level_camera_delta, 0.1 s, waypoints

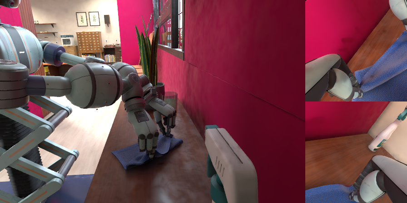R -21 326 503, 1 100 0, 41 0 -91, 0, tips 15 36 125, 16 52 126, 7 45 63, -10 43 56. L 40 344 669, 9 99 -5, -86 11 50, 0, tips 16 -38 126, 16 -54 126, 6 -44 64, -10 -42 57. Camera 974, -1 31 95, 100 4 0

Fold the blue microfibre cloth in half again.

R465470520499451500500t502521492i504481492m500500501r500500500 L504496506495513494500t502478492i504521492m500499499r500499499
